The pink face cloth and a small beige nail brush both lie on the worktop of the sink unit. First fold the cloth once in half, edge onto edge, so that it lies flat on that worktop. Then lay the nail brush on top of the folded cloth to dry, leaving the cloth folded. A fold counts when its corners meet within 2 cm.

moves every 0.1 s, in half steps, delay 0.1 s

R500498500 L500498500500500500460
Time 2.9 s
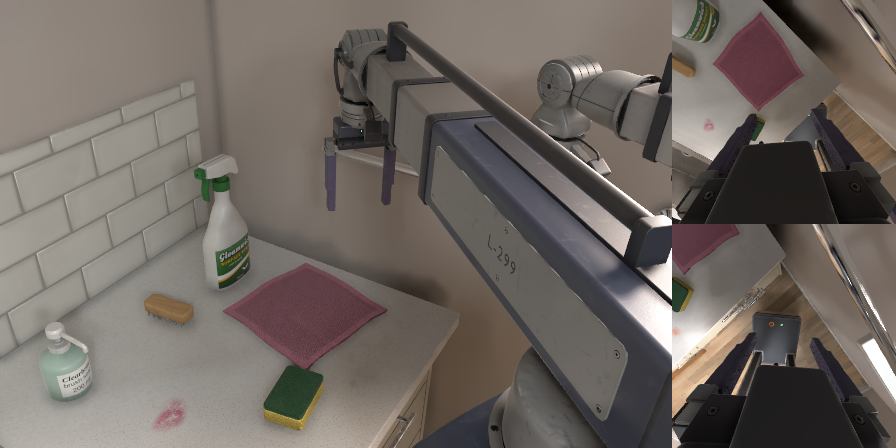C532 R573626438500600500597500524080e586563416 L510626466500600500597500524080e516563442

L492498505500506500460
L478498514501514502460
L461498525501526502500
L451498534501534502460
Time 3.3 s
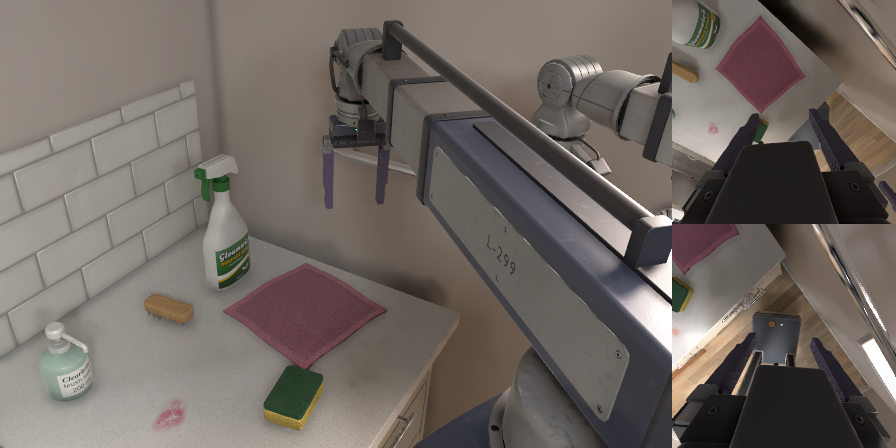C532 R573626438500600500597500524080e586563416 L507626468499600500598500519069e515563443

L442498540499540503468
R502498499 L441498541500540504500
L438498540500542504500
L439498539502540503500
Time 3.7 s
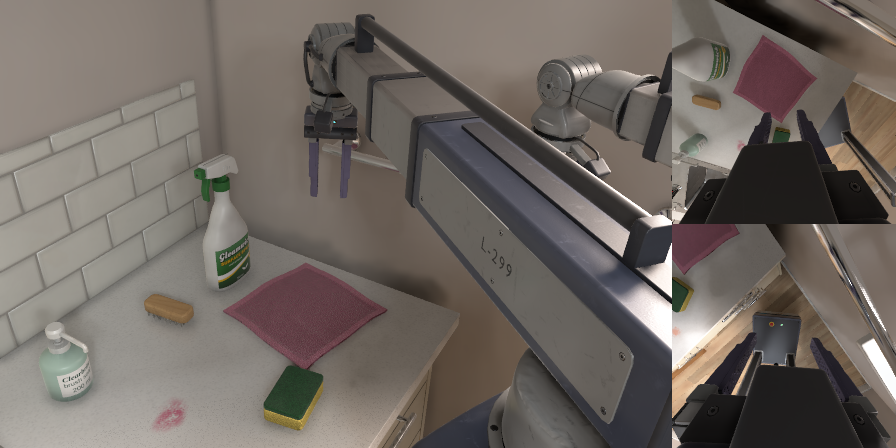C532 R573626438500600500597500524080e586563416 L496626475498600501600502492033e506563450

L439498539502540503500
L441498541502540503500
L441498541500542504500
L441498541499542503500
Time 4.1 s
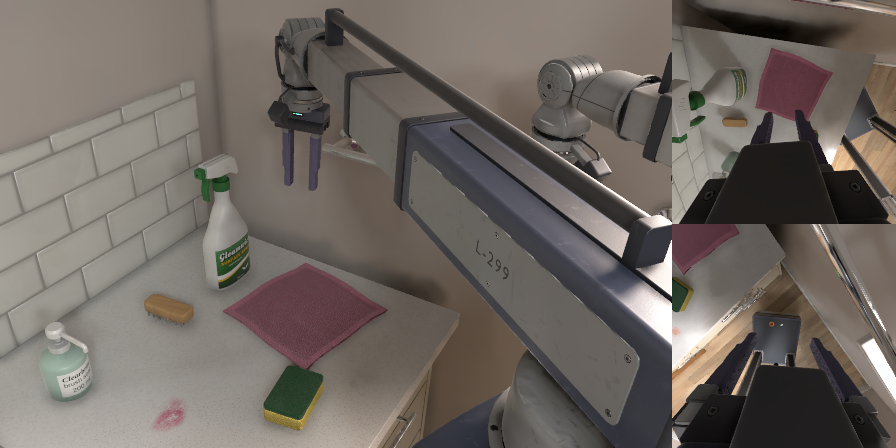C532 R573626438500600500597500524080e586563416 L484626483496600502594504466032e497563457

L441498541501542502500
L438498540502540503500
L447498536502536503500
L455498529500530504500
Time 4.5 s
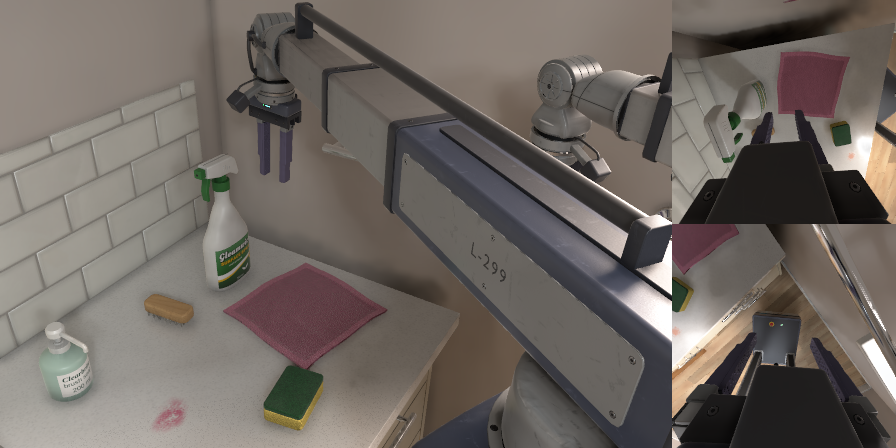C532 R573626438500600500597500524080e586563416 L473626491495600504581506442032e486563465

L472498520501522502500
L487498509
hold
hold
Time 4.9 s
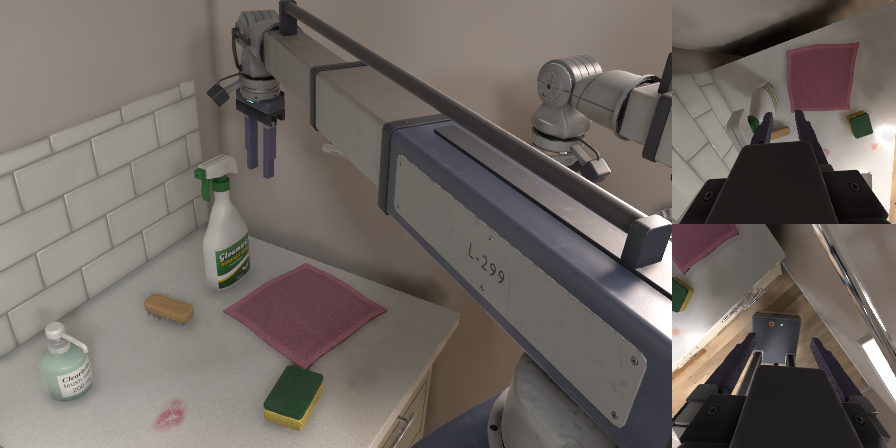C532 R573626438500600500597500524080e586563416 L467626495495600505573507432032e481563469

hold
hold
R500504500 L502504499
R500514500e500516500 L502514499e501516502
R502526499e500528500 L502526499e501528502
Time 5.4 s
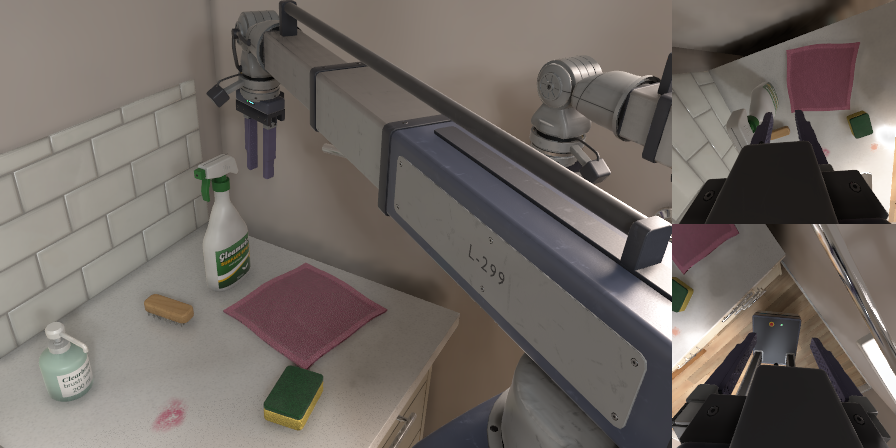C532 R573627438500600500597500524080e586564416 L467627494495600505573507432032e481564468

R502536499e500538500 L502536499e501538502
R502546499e500544500 L502546499e499544503
R500556500e500550500 L502556499e499550503
R502562499e500550500 L500562500e498550504
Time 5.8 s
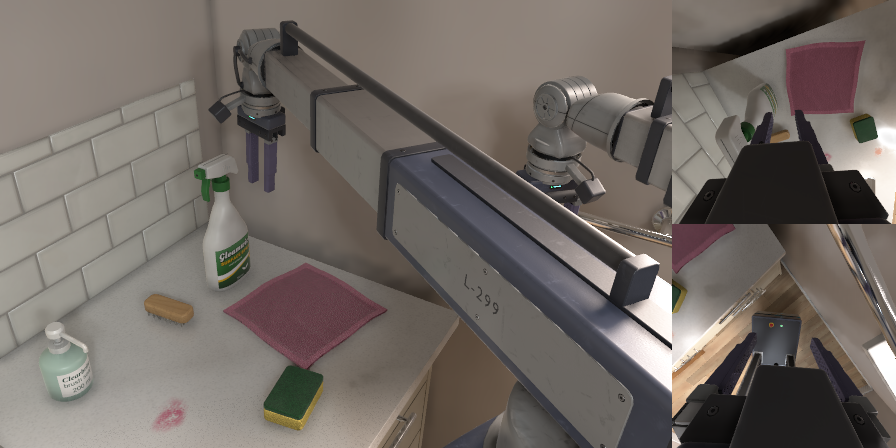C532 R573634438500600500597500524080e586570416 L467634494495600505573507432032e481570468

R502562499e500550500 L500562500e498550504
R502560499e500550500 L500558500e499550503
R499562498e500550500 L502560499e501550502
R499562498e500550500 L502560499e501550502
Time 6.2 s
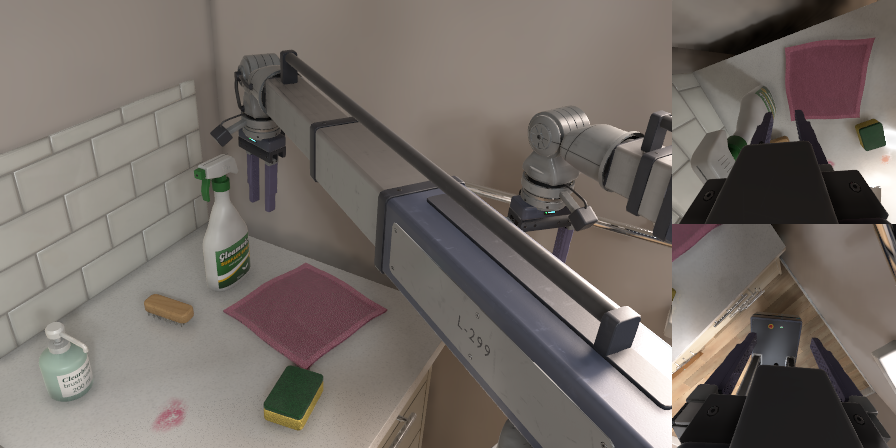C532 R573644438500600500597500524080e586580416 L467644495495600505573507432032e480580469

R502560499e500550500 L502560499e501550502
R502560499e500550500 L502558499e500550500
R502562499e500550500 L502562499e499550503
R500562500e500550500 L500562500e499550503
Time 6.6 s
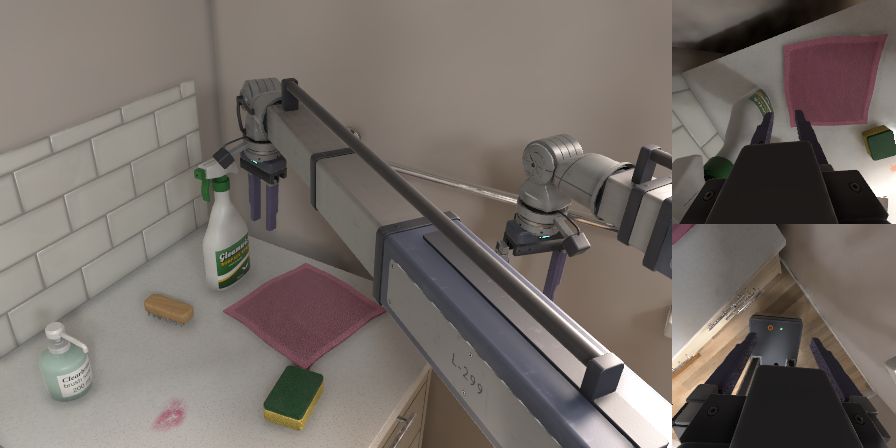C532 R573654438500600500597500524080e586590416 L467654494495600505573507432032e481590469

R500560500e500550500 L500560500e499550503
R502562499e500550500 L500562500e498550501
R502562499e500550500 L502562499e500550500
R502562499e500550500 L502560499e500550500
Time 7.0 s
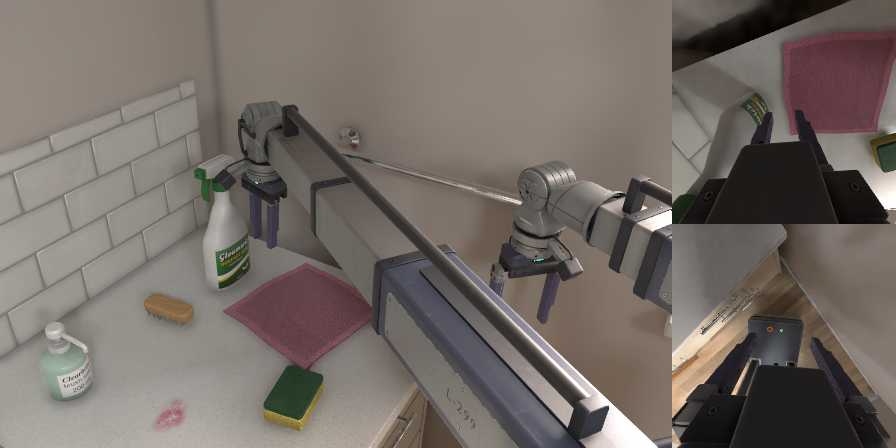C532 R573664438500600500597500524080e586600416 L467664495495600505573507432032e481600469

R500562500e500550500 L502562499e500550500
R502560499e500550500 L502560499e500550500
R502560499e500550500 L500558500e500550500
R502556499e500550500 L500554500e500550500
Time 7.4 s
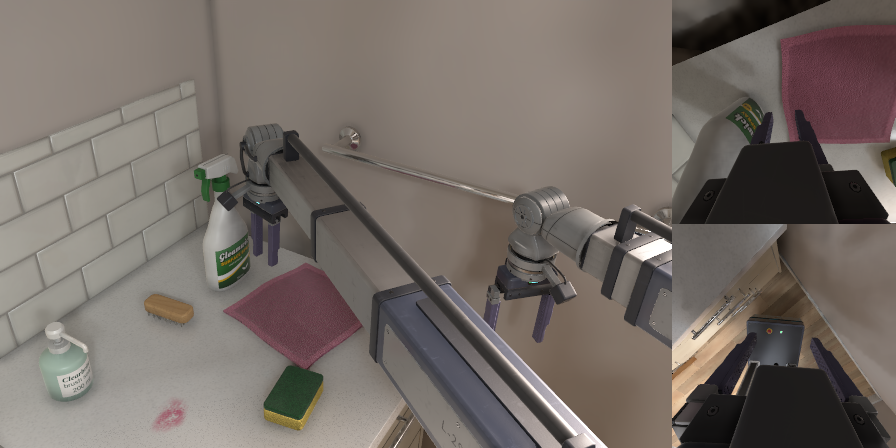C532 R573674438500600500597500524080e586610416 L468674495495600505573507432032e481610469

R500548500e500550500 L500546500e500550500
R500534500e500536500 L501534497e502536499
R500518500e500520500 L501518497e500520500
hold
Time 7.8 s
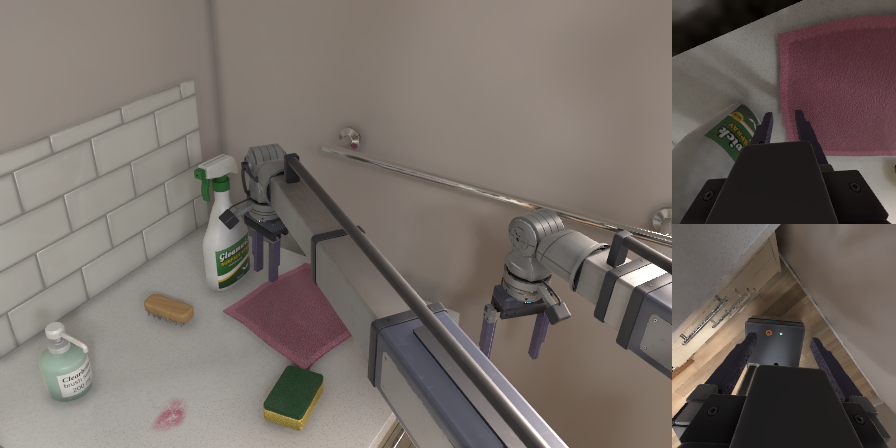C532 R573683438500600500597500524080e586620416 L467683494495600505573507432032e481620468

R501498497
hold
hold
hold
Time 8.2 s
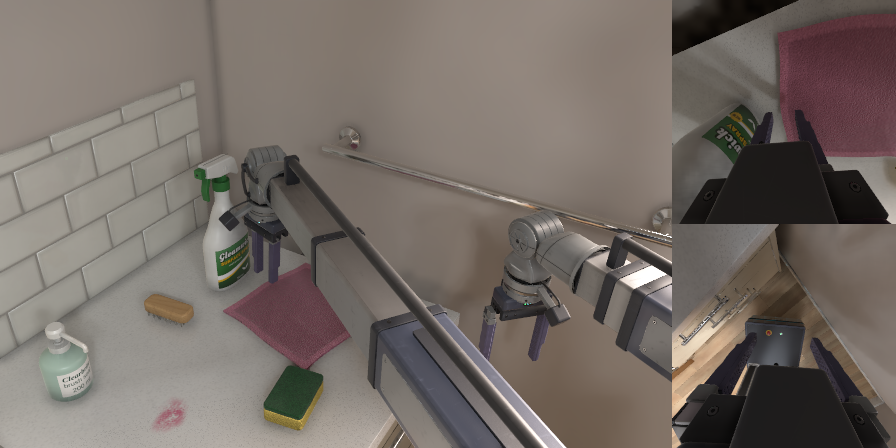C532 R573683437500600500597500524080e586620416 L467683494495600505573507432032e481620468

R500502500 L502502499
R500514500e500516500 L502512499e501516502
R502528499e500530500 L502526499e501530502
R502534499e500536500 L500534500e499536503
R502528499e500530500 L500528500e499530503
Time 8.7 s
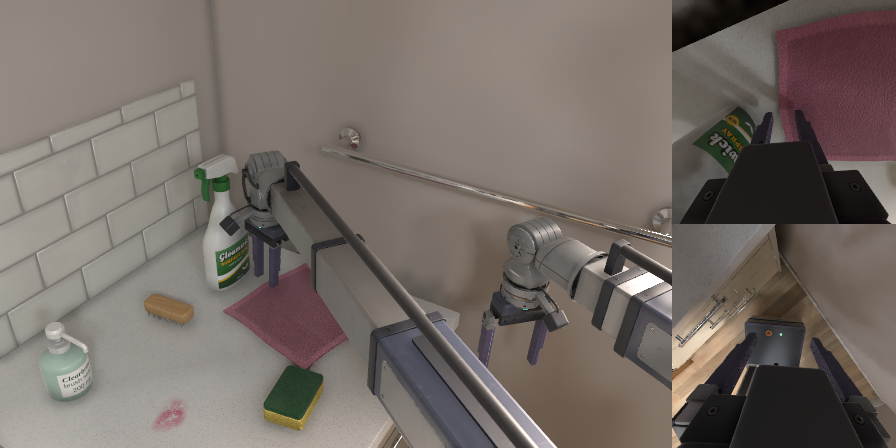C532 R573687437500600500597500524080e586623416 L467686494495600505573507432032e481623468

hold
hold
hold
hold
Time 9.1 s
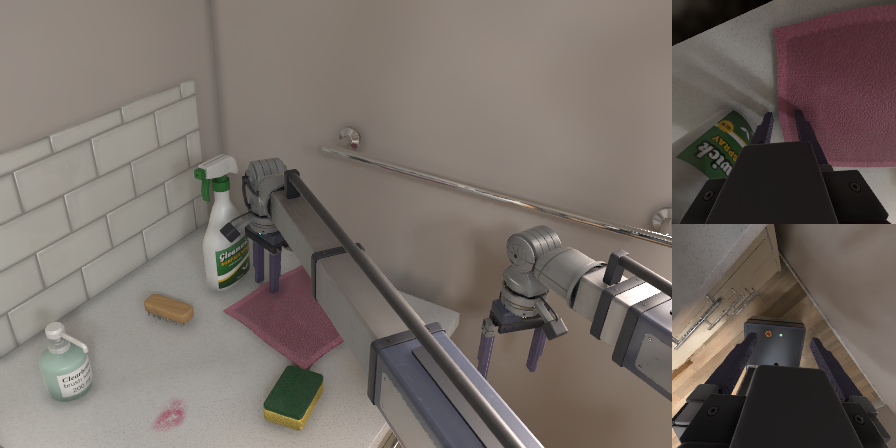C532 R573689437500600500597500524080e586627416 L468689494495600505573506432032e480627469

L499500503501500502468
hold
hold
hold
hold
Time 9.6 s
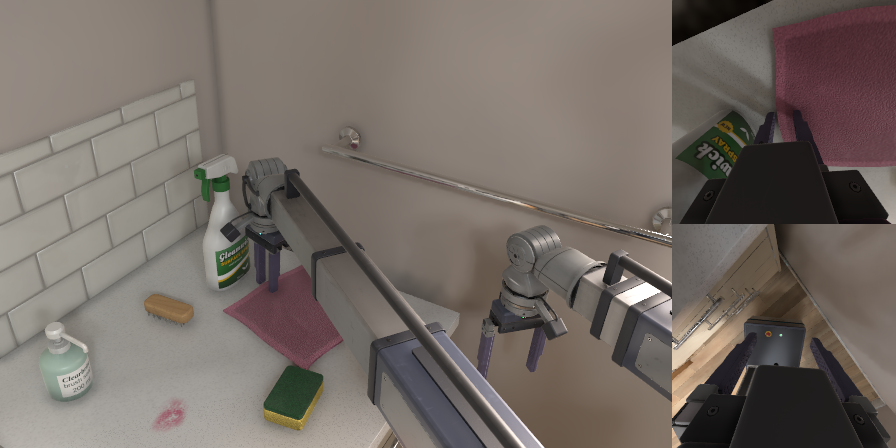C532 R573689437500600500597500524080e586627416 L468689494496600504573506432022e480627469

hold
L498498501
hold
hold
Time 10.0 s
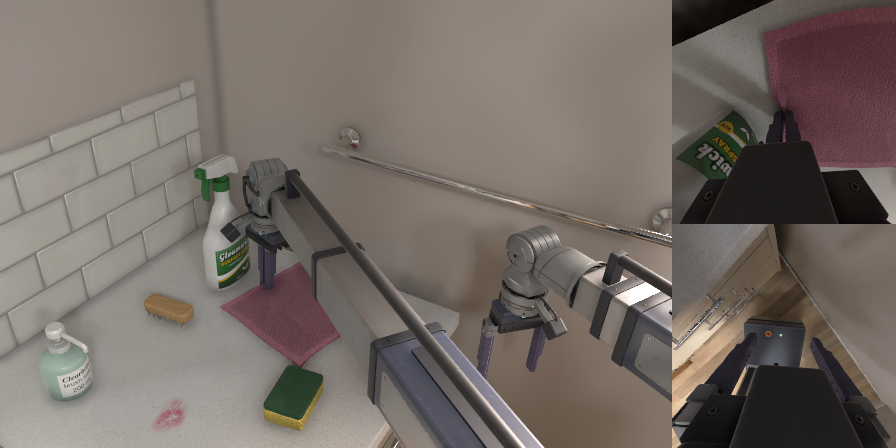C532 R573689437500600500597500524080e586627416 L468689494495600505573507432004e481627469

hold
L502498499506500506500
L502494496511500514500
L507488493520500523500
L512482490526500529500
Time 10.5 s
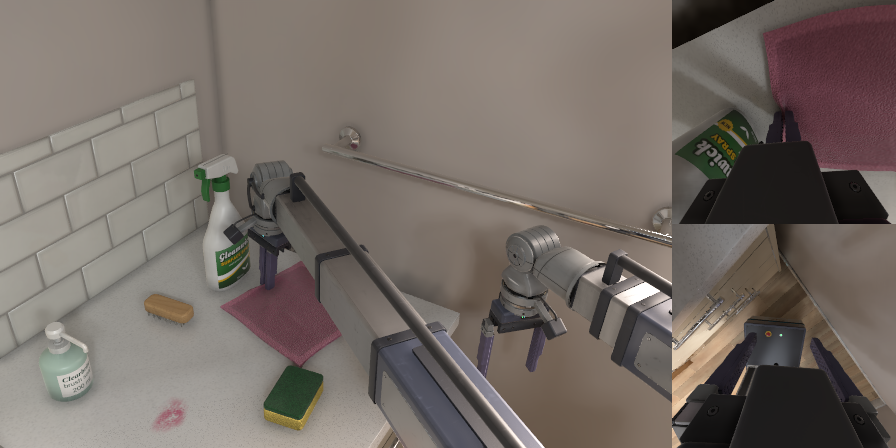C532 R573689437500600500597500524080e586627416 L468689494490599509573514433004e483627466

L518474484528500529500
L524470478528500529500
L533468469523500525500
L542470461520500520500
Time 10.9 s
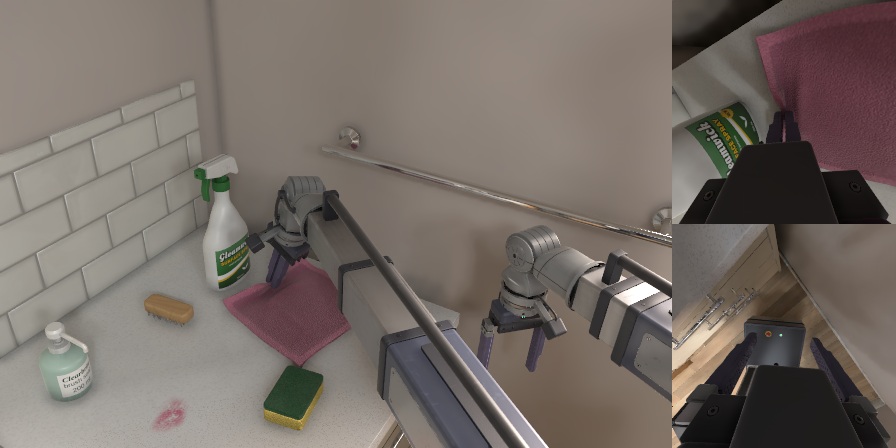C532 R573689437500600500597500524080e586627416 L472684491471592526567539437004e496627453

L549480454513500513500
L553490449
L555496448
L555498448
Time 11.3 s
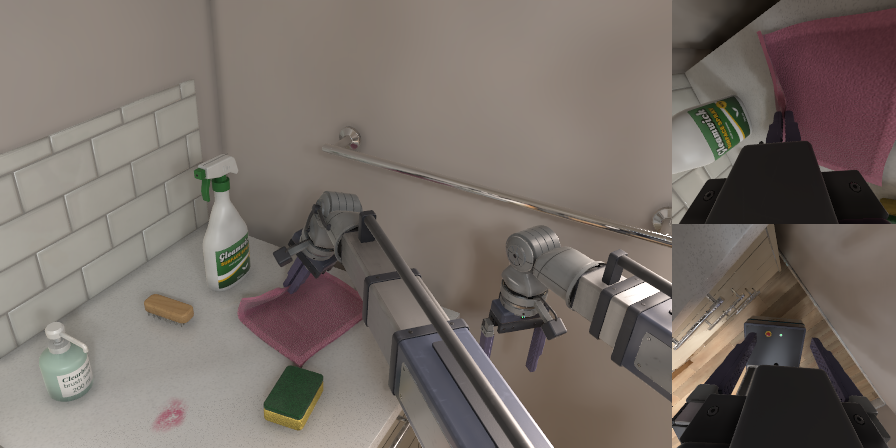C532 R573689437500600500597500524080e586627416 L481681482464587533564549441004e509627439

L556498447
L556498447
L556498447
L555500448
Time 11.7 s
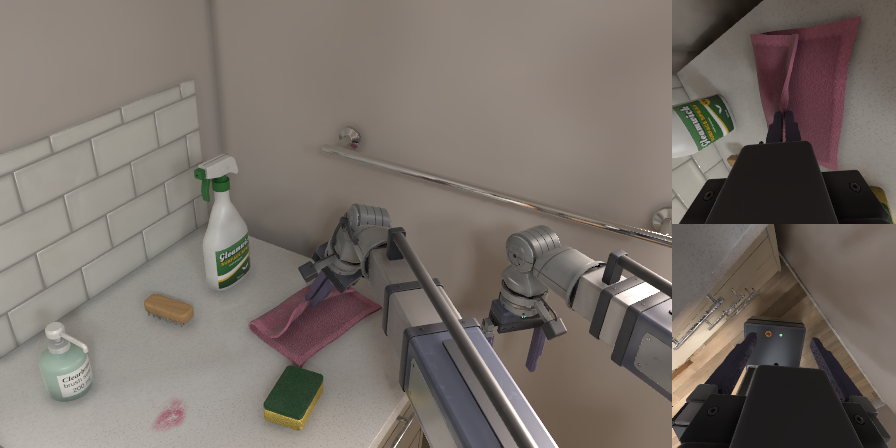C532 R573689437500600500597500524080e586627416 L492681472464587533564549441004e519627428

L551506453495500496500
L543512460491500489500
L532516472487500487500
L522514479487500487522
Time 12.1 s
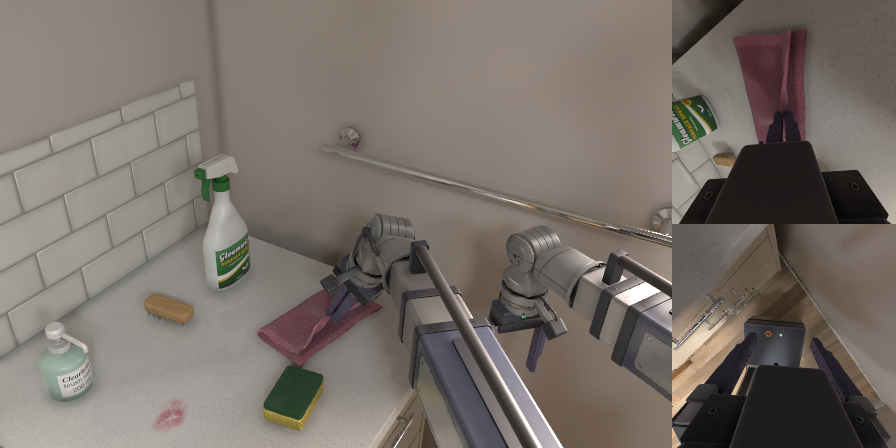C532 R573689437500600500597500524080e586627416 L501683463468590530566544439004e526627420

L512508490
L504502495497500495500
hold
hold
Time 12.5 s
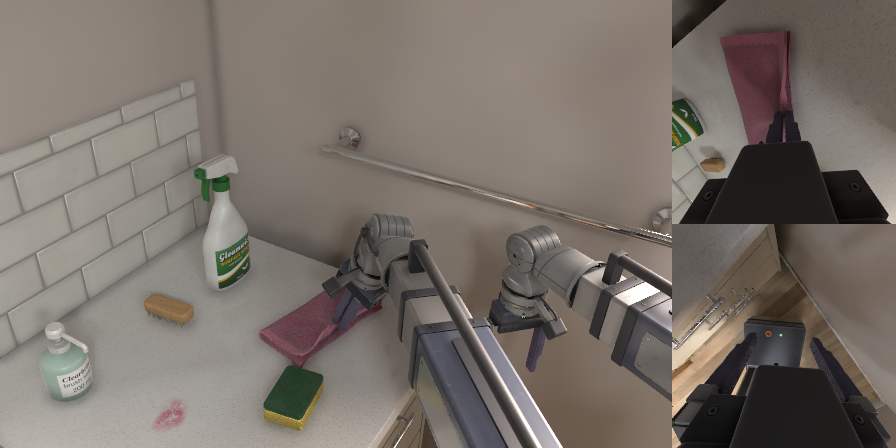C532 R573689437500600500597500524080e586627416 L503685461472593525568538437007e526627421

L500498500
hold
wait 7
R500494500 L500494500
R500480500e500482500 L500480500e500482500
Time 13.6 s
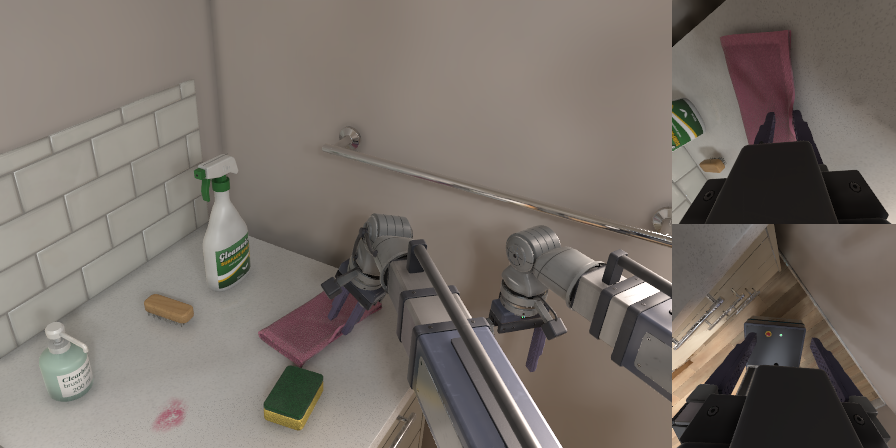C532 R573689437500600500597500524080e586627416 L503685461473593525568537437026e525627421

R500462500e500464500 L500462500e500464500
R500448500e500452500 L500446500e503452498
R500442500e500450500 L500442500e503450498
R500446500e500450500 L502446499e502450499
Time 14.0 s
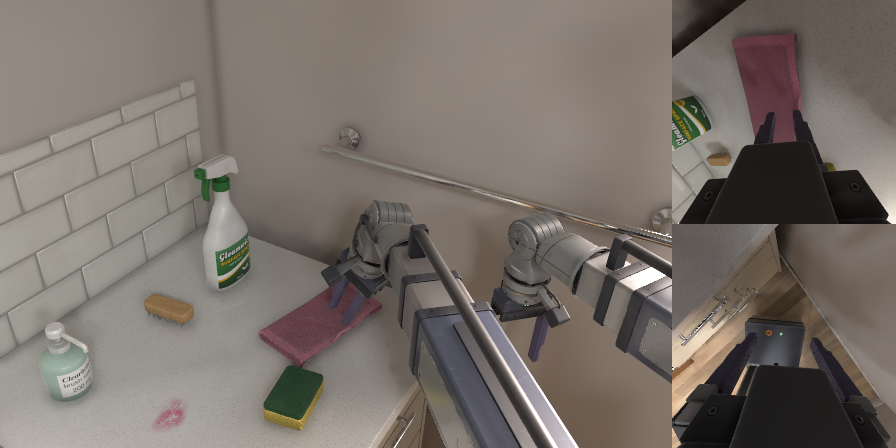C532 R573682438500600500597500524080e586621416 L503678462472593526568538437026e525621421

R500456500e500458500 L502456499e500458500
R500474500 L500474500
hold
hold
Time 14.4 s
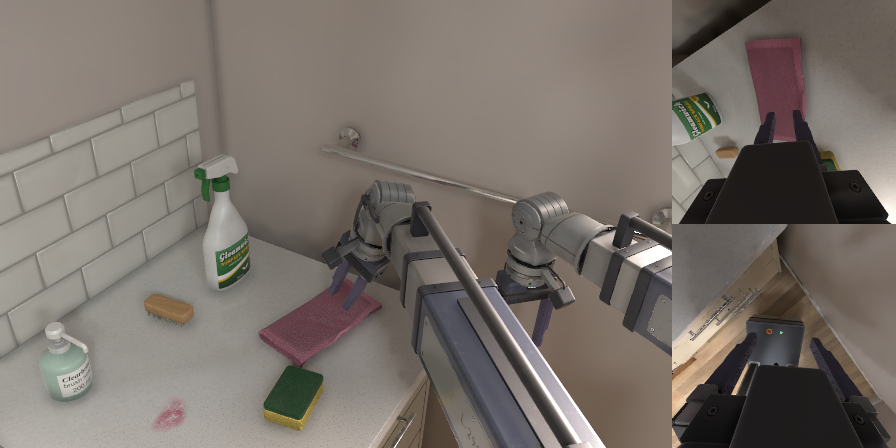C532 R573675438500600500597500524080e586613416 L503671461473593525568537437026e525613421

hold
hold
L481500500497510499535
L460502504494518499500
L434504509490530499500
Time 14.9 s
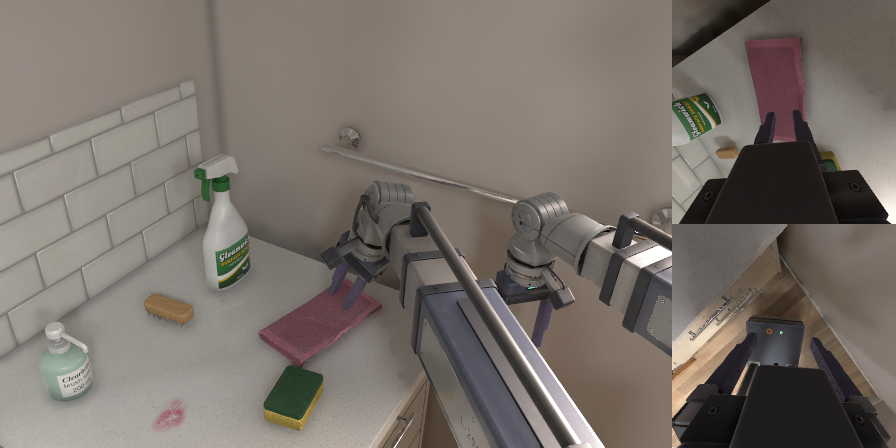C532 R573675438500600500597500524080e586613416 L502671462473593525567537436026e524613421

L421506510487536499500
L414506510487540499500
L413506509488540496500
L413506509488540496500
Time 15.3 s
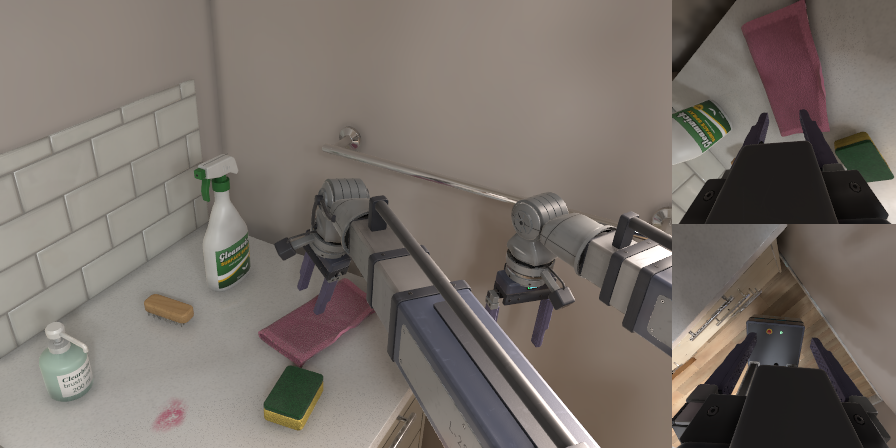C532 R573675438500600500597500524080e586613416 L488672463480595524551531420050e509613425

L414506510487538499500
L414504510487540499500
L416504509487540499500
L413504509487540499500
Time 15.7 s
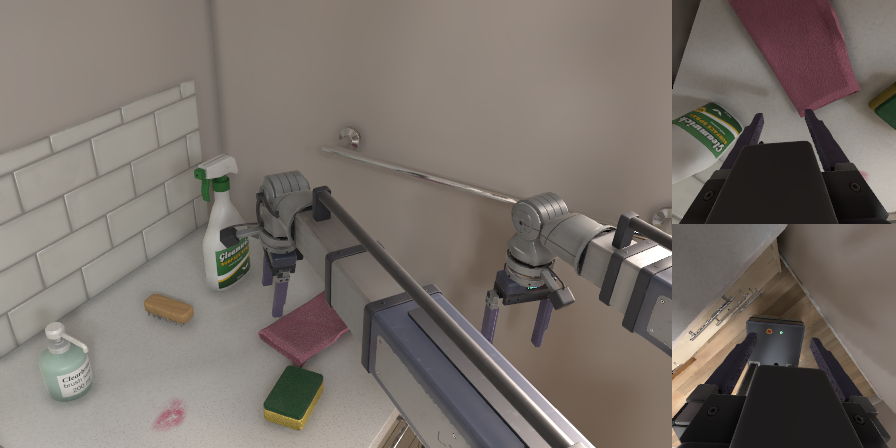C532 R573675438500600500597500524080e586613416 L471674465488597520529523407061e491613430

L413504509487540499500
L413504509487540499500
L412502507487540499500
L413502509487540499500
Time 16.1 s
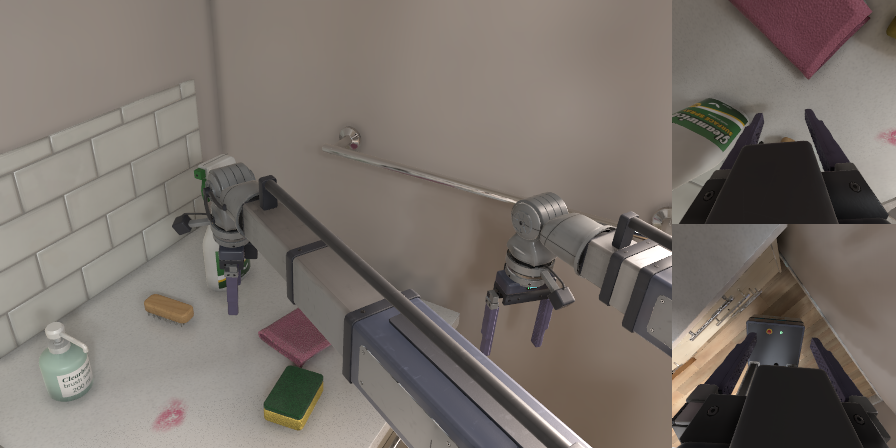C532 R573675438500600500597500524080e586613416 L454675467494599514503514401061e472613437

L413502509486540497500
L413500509486540497500
L414500507487538499500
L425498505490532499500
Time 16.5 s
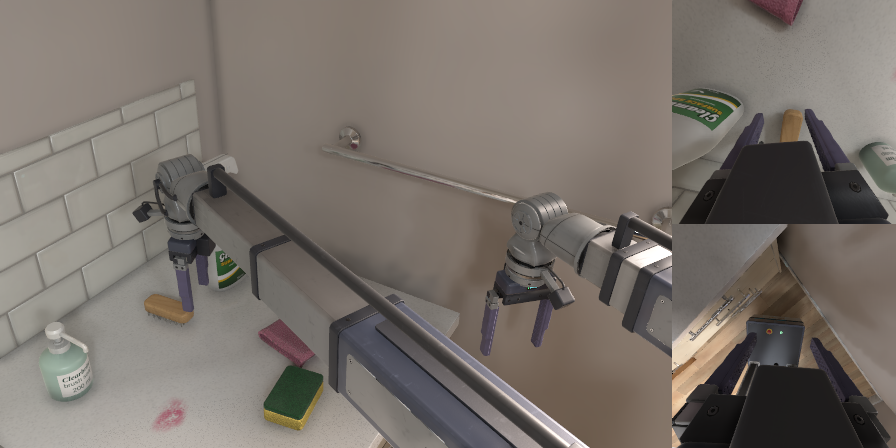C532 R573675438500600500597500524080e586613416 L437675468499600506477505403061e453613444

L441498505492526498500
L466498503494516499500
hold
hold
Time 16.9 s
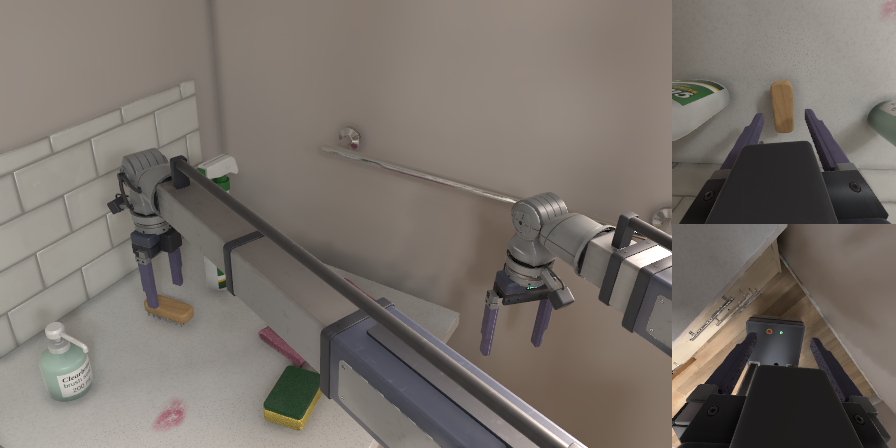C532 R573675438500600500597500524080e586613416 L425676469501600500459500409061e440613450

hold
R502504499 L502502499
R502518499e502518499 L502516499e502518499
R502534499e500536500 L502534499e502536499
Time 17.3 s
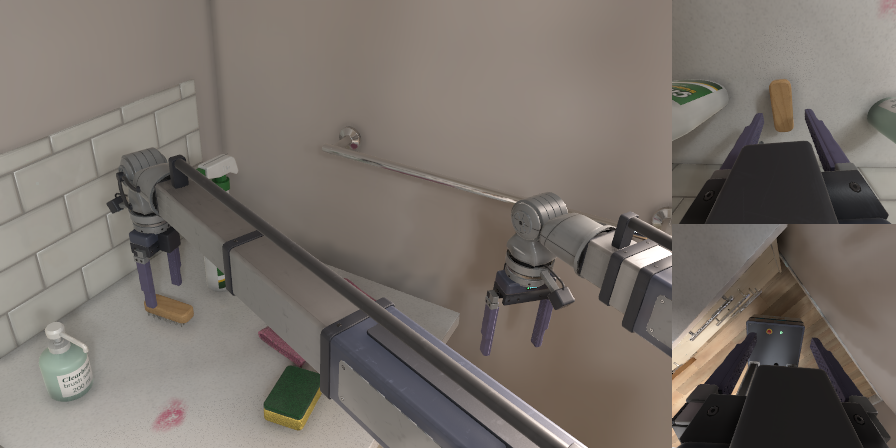C532 R573676438500600500597500524080e586613416 L425676469500600500459500409061e440613450

R502548499e500546500 L501546502e502546499
R502548499e500550500 L501548502e502550499
R502538499e500540500 L502538499e502540499
R502520499e500522500 L502520499e502522499
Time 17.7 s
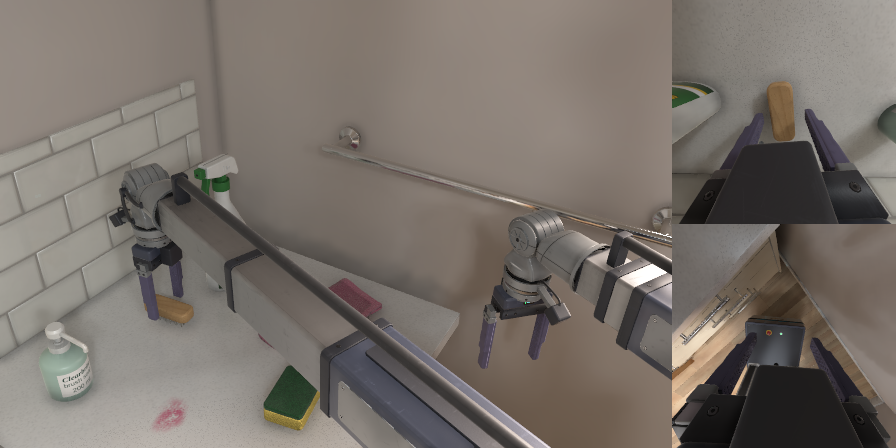C532 R573684437500600500597500524080e586621416 L425684469500600500459500409061e440621450

hold
hold
L502496499
R501498502
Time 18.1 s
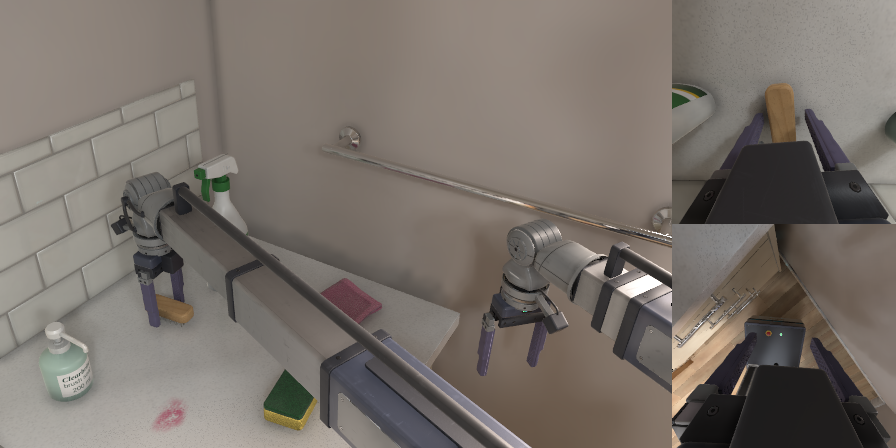C532 R573686437500600500597500524080e586624416 L425686469500600500459500409061e440624450

hold
L502498499500500500460
R502498499 L502498499500500500460
L502498499501500502460
hold
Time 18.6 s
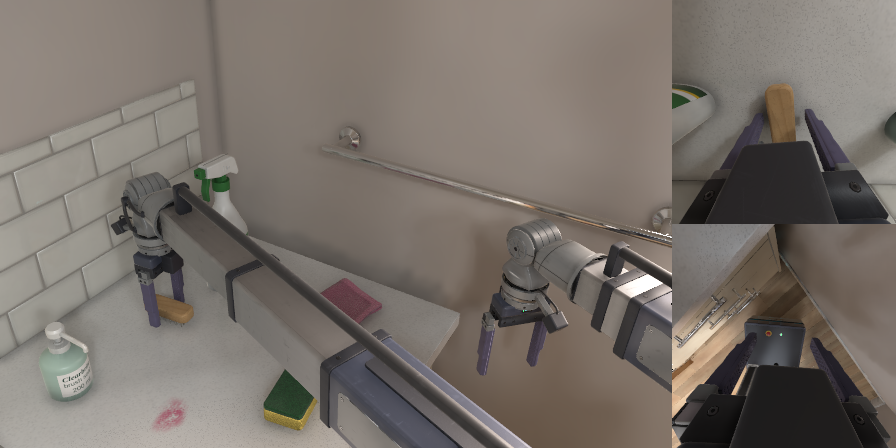C532 R573686438500600500597500524080e586624416 L425687469500600500459500409060e440624450

L500498500500500500460
L500498500500500500460
L500498500500500500462
hold
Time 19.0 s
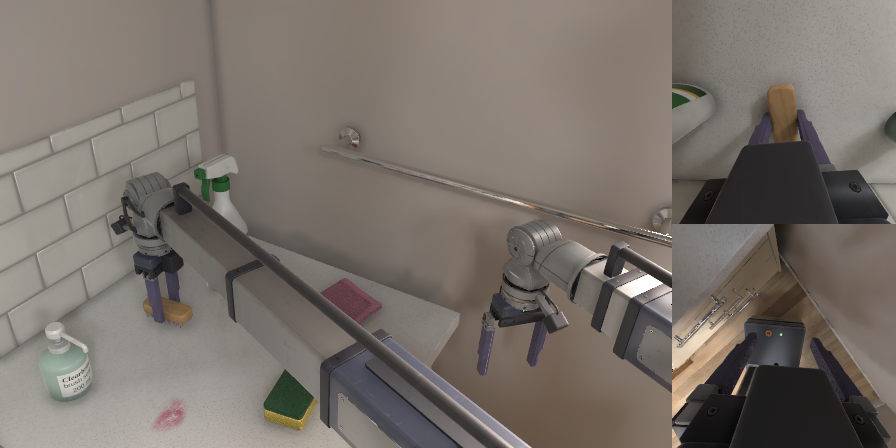C532 R573686438500600500597500524080e586624416 L425686469500600500459500409035e441624450

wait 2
R502494499 L502494499
R502482499e500484500 L502482499e500484500
R502464499e500468500 L502464499e500468500
R500448500e500454500 L502448499e500454500
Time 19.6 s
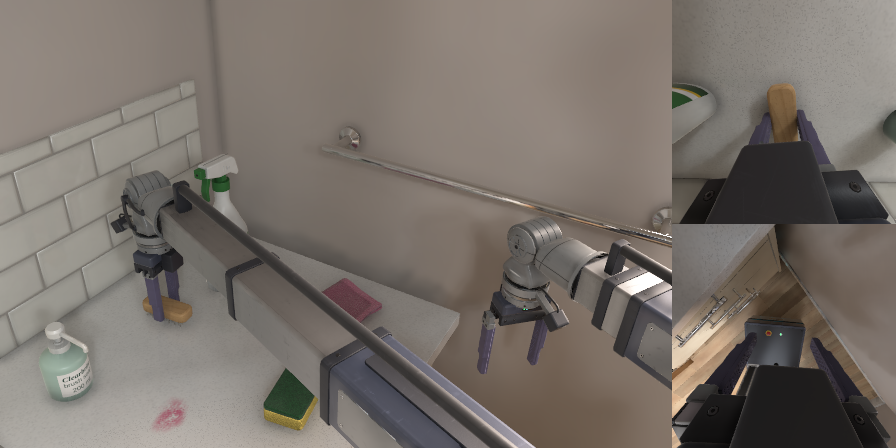C532 R573685438500600500597500524080e586623416 L425685469500600500459500409035e441623450

R500442500e500450500 L502442499e498450501
R500448500e500450500 L502446499e498450501
R502462499e500462500 L501460502e498462501
R502480499
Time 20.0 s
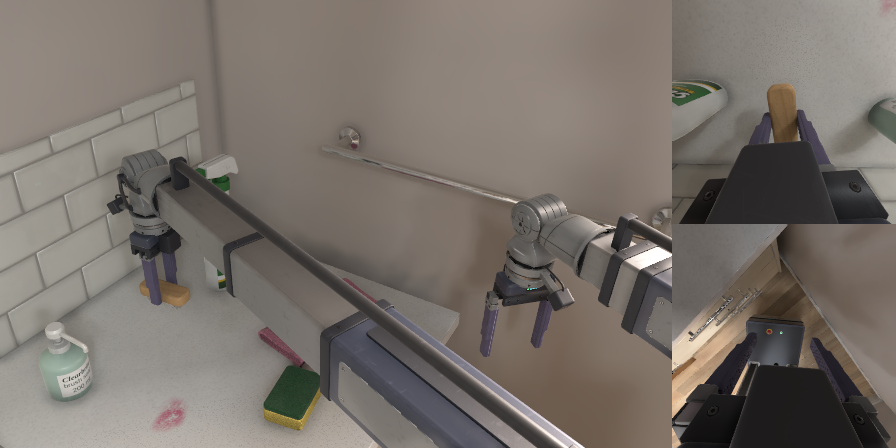C532 R573675438500600500597500524080e586613416 L425675469500600500459500409035e441613449

R502496499
L502498499
hold
hold
L528496499500492500500
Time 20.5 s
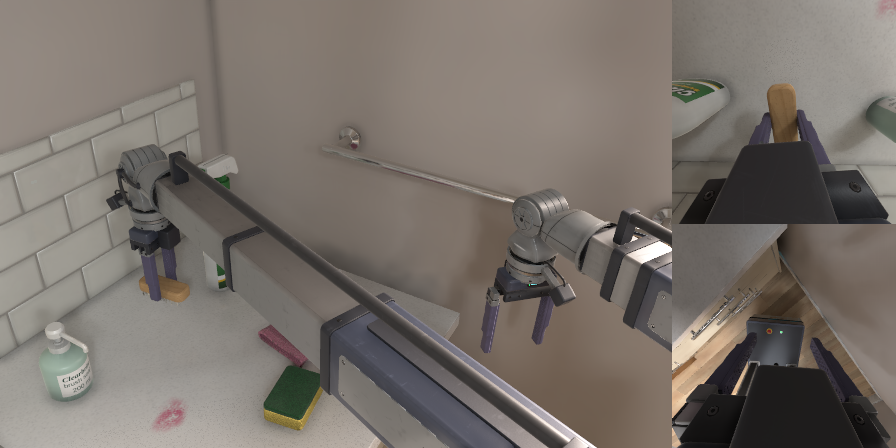C532 R573674438500600500597500524080e586611416 L425674469500600500459500409035e441611450

L557496497500482500500
L592496495500472500500
L607496496500464500500
L618496495500462500500
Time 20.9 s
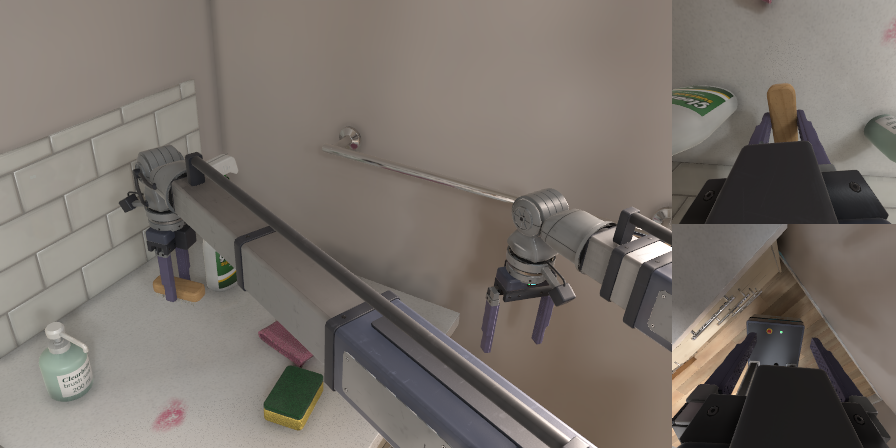C532 R573674438500600500597500524080e586611416 L434674469500600500469500405035e449611449

L619498497500460500500
L618498495500462500500
L618498495499462498500
L618498495499462498500
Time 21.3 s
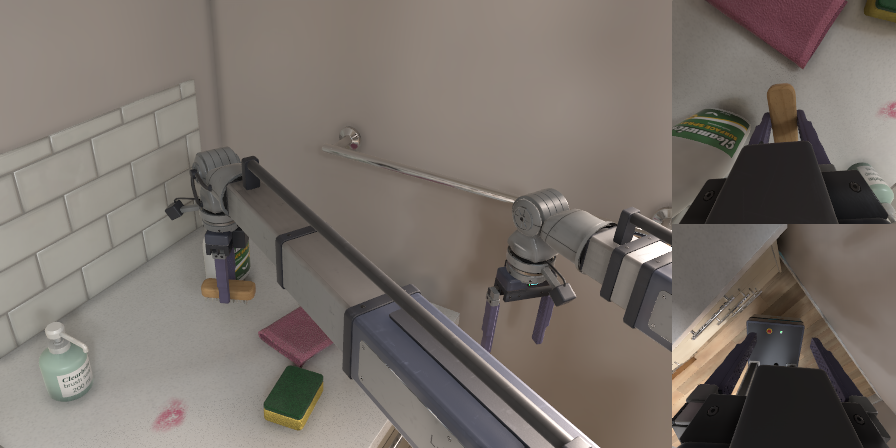C532 R573674438500600500597500524080e586611416 L456674469499600500494500400035e470611447

L619498497500460500500
L617498496500460500500
L614498496502462499500
L599498496501468497500
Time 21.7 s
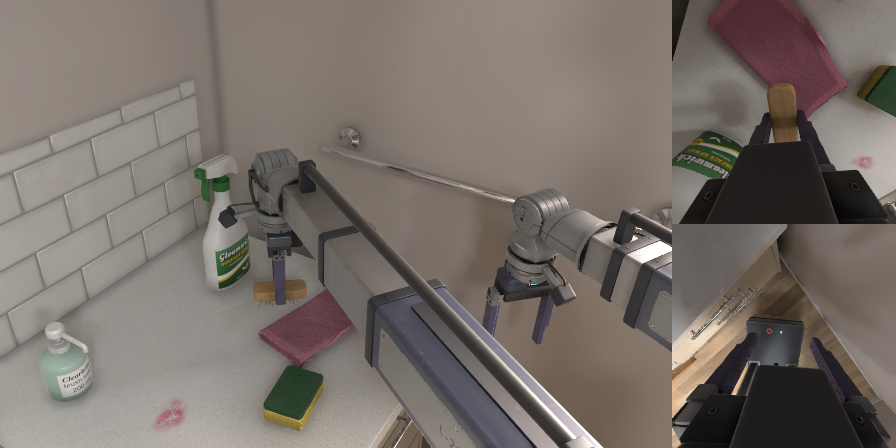C532 R573674438500600500597500524080e586611416 L479674468499600500520500402035e490611445

L579498497500474500500
L547498499500484500500
hold
hold
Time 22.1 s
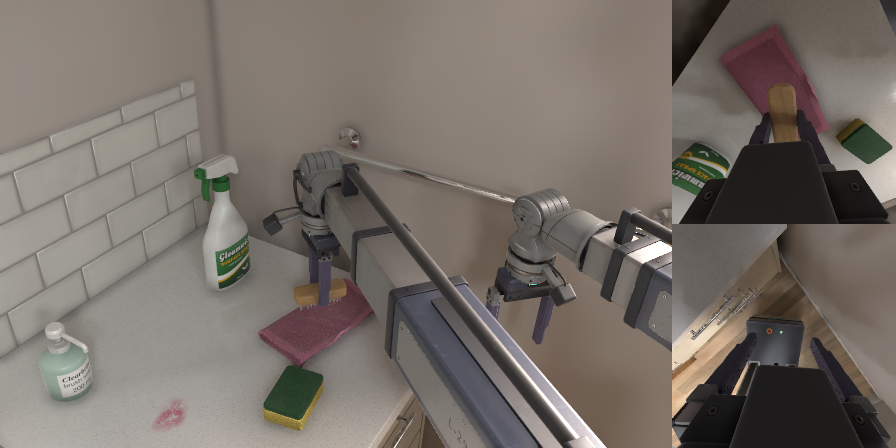C532 R573674438500600500597500524080e586611416 L495674467499600500538500407035e504611444

hold
hold
R502504499 L502502499
R502516499e500518500 L502516499e498518501
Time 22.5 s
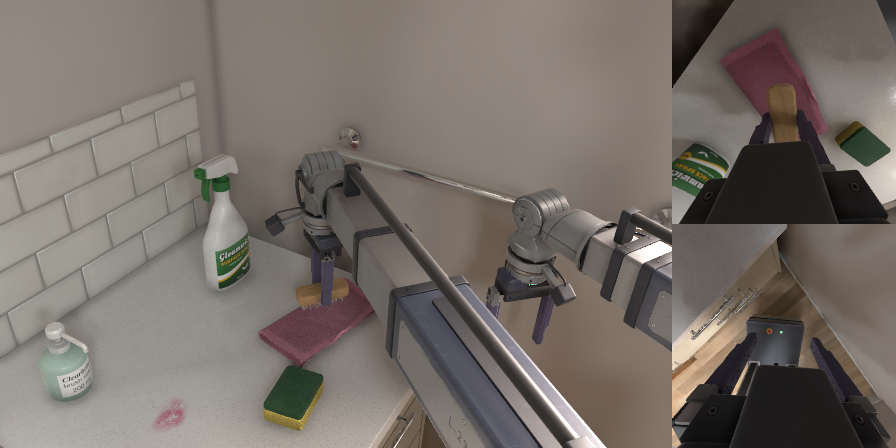C532 R573674438500600500597500524080e586611416 L495674467500600500538500408035e504611444

R500534500e500534500 L500534500e498534501
R500548500e500546500 L500546500e498546501
R500548500e500550500 L500548500e498550501
R502536499e500538500 L502536499e498538501
